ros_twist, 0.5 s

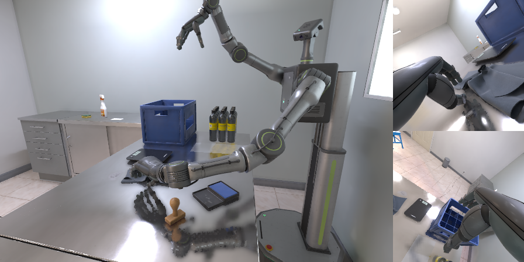R 696 140 612, 0 0 -100, 100 0 0, 114, tips 18 -13 147, 25 124 148, 5 125 149, -15 125 145, -33 123 122. L 768 614 33, 54 -29 -79, -69 38 -61, 35, tips 18 -30 148, 25 -82 149, 5 -82 149, -15 -83 145, -33 -85 130. Camera 386 1270 426, 23 -94 -25, -97 -24 -1

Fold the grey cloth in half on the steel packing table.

right_twist: {linear: {x: 0.000, y: 0.000, z: 0.000}, angular: {x: 0.00, y: 0.00, z: 0.00}}
right_gripper: {position: 0.114}
right_thumb: {thumb_x: 0.000, thumb_y: 0.000, thumb_z: 0.000}
right_index: {index_x: 0.000, index_y: 0.000, index_z: 0.000}
right_middle: {middle_x: 0.000, middle_y: 0.000, middle_z: 0.000}
right_ring: {ring_x: 0.000, ring_y: 0.000, ring_z: 0.000}
right_little: {little_x: 0.000, little_y: 0.000, little_z: 0.000}
left_twist: {linear: {x: 0.031, y: -0.022, z: -0.003}, angular: {x: 0.00, y: 0.00, z: 0.00}}
left_gripper: {position: 0.034}
left_thumb: {thumb_x: 0.000, thumb_y: 0.000, thumb_z: 0.000}
left_index: {index_x: 0.000, index_y: 0.000, index_z: 0.000}
left_middle: {middle_x: 0.000, middle_y: 0.000, middle_z: 0.000}
left_ring: {ring_x: 0.000, ring_y: 0.000, ring_z: 0.000}
left_little: {little_x: 0.000, little_y: 0.000, little_z: 0.000}
